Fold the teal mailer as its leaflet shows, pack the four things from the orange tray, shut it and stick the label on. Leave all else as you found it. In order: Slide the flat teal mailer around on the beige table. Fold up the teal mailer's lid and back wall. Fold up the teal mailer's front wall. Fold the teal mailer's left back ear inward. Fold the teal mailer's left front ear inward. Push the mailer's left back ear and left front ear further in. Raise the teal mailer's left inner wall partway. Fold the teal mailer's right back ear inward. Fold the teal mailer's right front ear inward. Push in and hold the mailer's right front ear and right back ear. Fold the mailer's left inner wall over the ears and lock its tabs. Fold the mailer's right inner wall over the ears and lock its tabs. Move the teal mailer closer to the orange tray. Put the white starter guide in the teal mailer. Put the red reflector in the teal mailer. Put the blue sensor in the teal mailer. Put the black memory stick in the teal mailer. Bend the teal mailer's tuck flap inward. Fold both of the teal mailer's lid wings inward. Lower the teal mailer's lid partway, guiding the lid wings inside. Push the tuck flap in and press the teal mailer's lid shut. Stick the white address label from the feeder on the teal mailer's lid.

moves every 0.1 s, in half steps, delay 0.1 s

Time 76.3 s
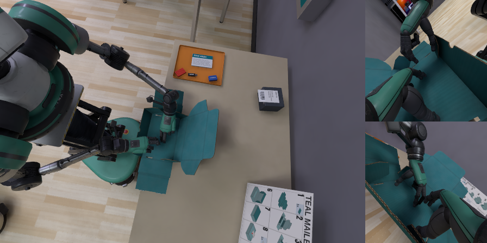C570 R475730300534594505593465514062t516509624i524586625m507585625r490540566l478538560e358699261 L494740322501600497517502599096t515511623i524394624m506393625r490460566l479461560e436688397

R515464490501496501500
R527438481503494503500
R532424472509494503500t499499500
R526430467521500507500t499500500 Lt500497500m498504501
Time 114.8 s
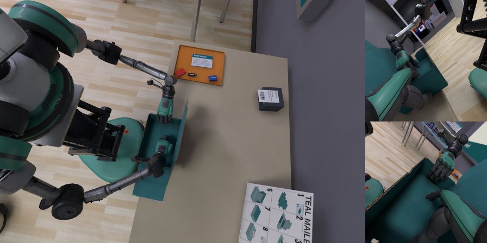C570 R489741295501600502521498598096t515490623i523604625m506606625r490541566l479539559e411685238 L489738338495596473522527594003t516461623i521443624m505444625r487443622l473440609e426690406

R494466497t500516503i500492501m500491501 L503498500516496498500t501490496i500505498m500504498r500503499l500502500
R496428496t499517501i500489500m501488500 L501496496520496497500t500501500i500500499m500499500r500499500l500499500
R494402492t499510499m501490499 L498494493521496495500t499502500i500500499r500497501l499496500
R486392486500498500500t499505499m500489499 L496490493521498495500t498502500i500499500m500498500r500496501l500495500
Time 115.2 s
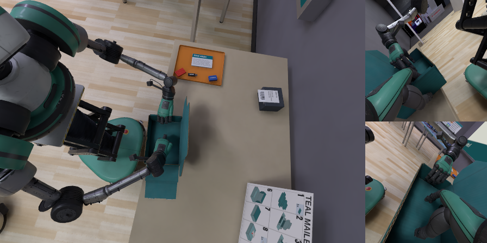C570 R488729294500600500521500598071t515507625i523592626m506595625r490541566l479539559e411683234 L490738338497599486521514597007t518464623i522441624m505443626r488443622l473440609e427689407

R477396478503500500500i501495499m500495500 L497486494521498495500t499502500i500498500m500497500r500496500l500496500
R462420458510510496500m500495500 L500484494520500497500t499505500i500495500m500493500r500493500l500493500
R445452436521520493500i500494500m500496500 L501480496517500497500t498513501i500487501m500487500r500491499l500490500
R430484416529528490500t501514499i499495500m500493499r500500498l500500499 L500468497513500496500t499517501i500482501m499485500r500487500l499485500
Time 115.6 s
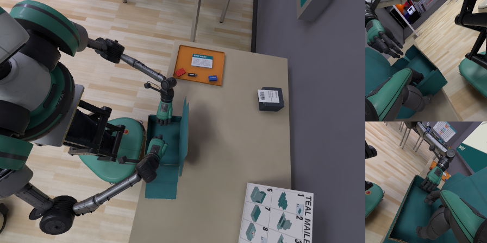C570 R481713287504600507527493596064t515508624i524587625m506588625r490541566l479539559e402680224 L490735337499600499520501598019t516469623i522435624m505436626r488436622l473432609e430688407

R426498410534532485500t501500500i500499500m500498500r500499500l501500500 L499454496508500497500t499515501m499486500r500489500l500488500
R426504412531532485500 L500434494503500500500i499494501m499492500r500489500l500492500
R431504419529530487500l500500501 L503420494497500503500l500497500
R435506423529528487500 L515432470496500501500i500501500
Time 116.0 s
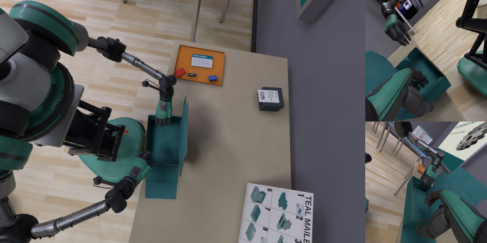C570 R467712270518595525544469584061t515509624i524586625m506586625r491540566l479539559e371674213 L490722336501600502520498598046t515484624i521422626m504422626r488423622l473420609e433686408

R438508423529528487500 L526462436496500501500r500499500
R445508430524524490500 L527486420
R458506443518520493500 L521496432
R475504465513512496500 L512500459
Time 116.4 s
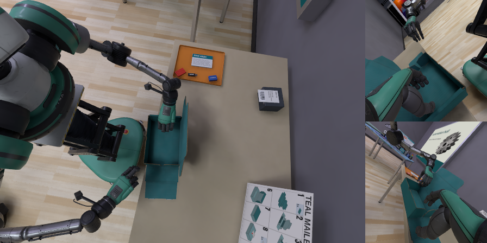C570 R457712258530588537554452569062t515508624i524586625m506586625r490540566l478539560e350672218 L494717323499600501520500598047t515484624i521422625m504422626r488422622l473420609e440685398

R490504485e482500510
R497502497
R499500501499500501500
hold
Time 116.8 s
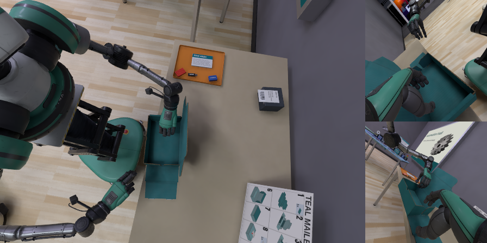C570 R456712256532587539555450567062t515508624i524586625m506586625r490540566l478539560e347671219 L495717321500600500520500598047t515484624i521422625m504422626r488422622l473420609e441684396

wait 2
L500500500
R500500500
L499500501
hold
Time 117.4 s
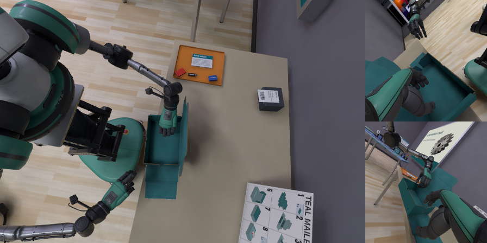C570 R456712256532587538555450567062t515508624i524586625m506586625r490540566l478539560e347671219 L495717321500600500520500598047t515484624i521422625m504422626r488422622l473420609e441685396

hold
R500500500
hold
L503506497500496500500t500504500i500496500m500496499r500496500l500496500
L505530489500486500500t500509500i500490500m500490499r500491500l500490500
L508556480500478500500t500515500i500485500m500485500r500486500l500486498
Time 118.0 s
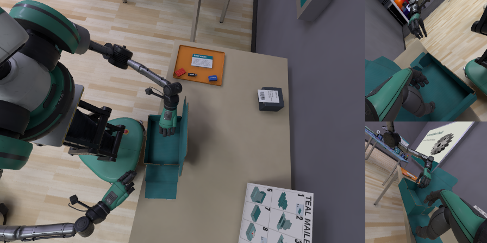C570 R456713256532587538555450567062t515508624i524586625m506586625r490540566l478539560e347671219 L496721320500600500514500599059t515490624i521416625m504416625r488416622l472412609e440685396

L508578477499476499500t500517500i500484500m500483500r500484500l500486496
L505582480499482499500t500518499i500483499m500483500r500482500l500487494
L504572487t500514499i500487499m500486500r500489500l499490495
L501554493r500492500
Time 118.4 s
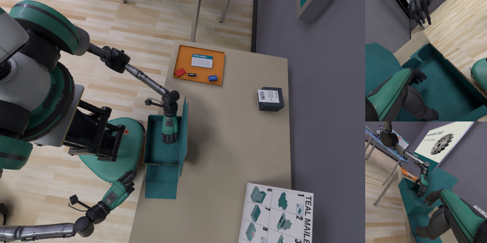C570 R456713256532587538555450567062t515508624i524586625m506586625r490540566l478539560e347671219 L497735317499600500504500600096t515509624i521397625m504397625r487397622l472398604e436689392

L501538499r500496499
L499528499
L499522499
L499522501r500499500
